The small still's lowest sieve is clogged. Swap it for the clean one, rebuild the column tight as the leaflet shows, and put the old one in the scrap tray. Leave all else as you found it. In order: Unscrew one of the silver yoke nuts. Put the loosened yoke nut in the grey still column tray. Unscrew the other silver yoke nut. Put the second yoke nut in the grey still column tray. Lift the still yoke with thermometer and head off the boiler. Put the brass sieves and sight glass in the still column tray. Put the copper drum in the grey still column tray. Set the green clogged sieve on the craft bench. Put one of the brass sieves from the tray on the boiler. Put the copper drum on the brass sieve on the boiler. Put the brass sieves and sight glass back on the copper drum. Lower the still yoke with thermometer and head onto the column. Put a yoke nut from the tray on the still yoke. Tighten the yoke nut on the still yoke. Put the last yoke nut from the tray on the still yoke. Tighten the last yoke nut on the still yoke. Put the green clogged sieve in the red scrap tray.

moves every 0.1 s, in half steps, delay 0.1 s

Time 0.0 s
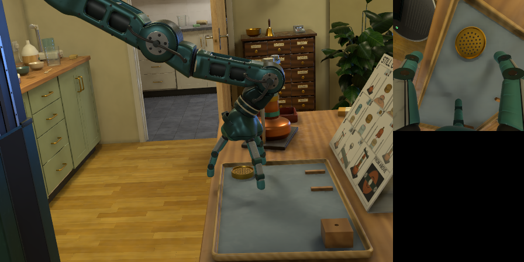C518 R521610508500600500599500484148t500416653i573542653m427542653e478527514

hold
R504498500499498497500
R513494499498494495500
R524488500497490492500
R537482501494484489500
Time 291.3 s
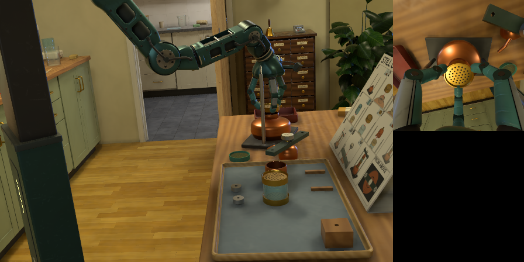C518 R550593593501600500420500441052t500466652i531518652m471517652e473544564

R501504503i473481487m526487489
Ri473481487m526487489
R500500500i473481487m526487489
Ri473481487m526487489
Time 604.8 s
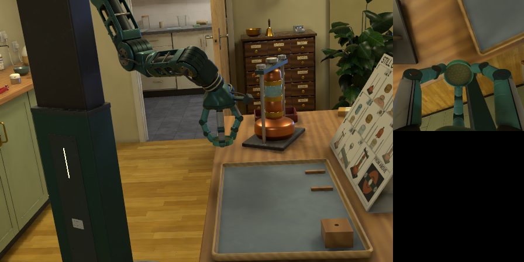C518 R509603556500600499412500453053t500464652i531518652m472516652e450544597

R516498529502490501500i475489490m519487492 B504500474
R516500529502490501500i475489490m519487491 B504500474
R516500529500490500500i475490490m520486491 B504500474
R515500531500490500500i475490490m520486491 B504500474
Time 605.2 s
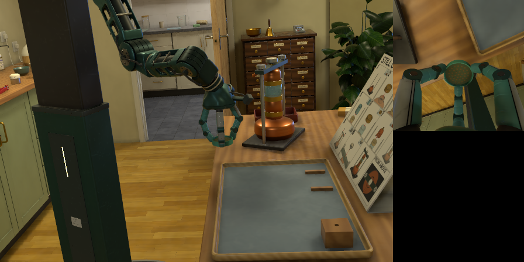C518 R509603556500600500412500453053t500464652i531518652m472516652e451545598

R516498529500490500500i475490490m519487492 B504500474
R516498529500490500500i475490490m519487492 B504500474
R514498528500490500500i475490490m519486491 B504500475
R516500529501490498500i475490490m520486491 B504500475
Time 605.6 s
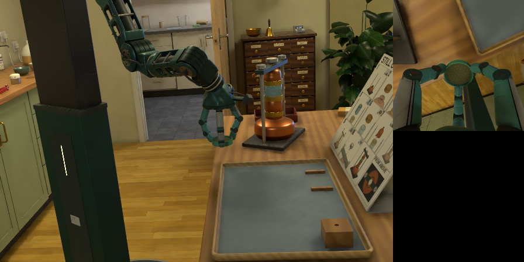C518 R509603556500600500412500453052t500464652i531518652m472516652e452546599

R516500529501490498500i475490490m519486491 B504500476
R516500529500490500500i475490490m519486491 B504500476
R514498528500490500500i475490490m519486491 B504500477
R514498528500490500500i475490490m519486491 B503500477
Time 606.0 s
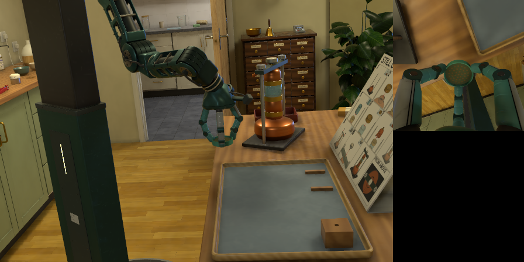C518 R509603556500600500412500453052t500464652i531518652m472516652e453546600

R515500526500490500500i475490490m519486491 B503500478
R513500524500490500500i475490490m520486491 B503500479
R513498524500492500500i475490490m520486491 B504500480
R513498525500492500500i475490490m519486491 B503500480
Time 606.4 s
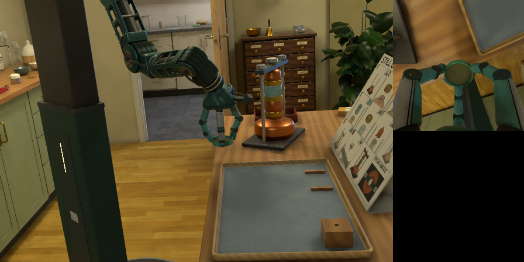C518 R509603556500600500412500452052t500464652i531518652m472516652e453547600

R513500525500492500500i475490490m519486491 B503500481
R512500523500492500500i475490490m520486491 B503500482
R511498520501492498500i475490490m520486491 B503500483
R511498520501492498500i475490490m520486491 B502500484
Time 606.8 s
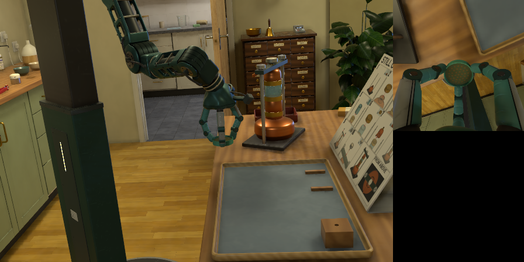C518 R510603557500600499412500452052t500464652i531518652m472516652e454547601

R511500520502494501500i475490490m520486491 B502500485
R509500519502494501500i475490490m520486491 B502500487
R510498518500494500500i475490490m520486491 B502500487
R510498518500494500500i475490490m520486491 B502500488
